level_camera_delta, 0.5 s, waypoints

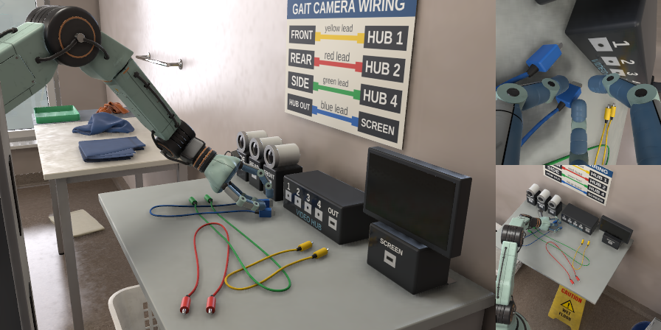R 34 392 1005, 81 55 -19, 25 -62 -74, 24, tips 0 -20 146, 18 10 146, -16 10 146. Base. Camera 427, 0 29 96, 100 0 0

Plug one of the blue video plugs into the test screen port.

R500503489500500500504t500500500i500500500m493498502 B500500500
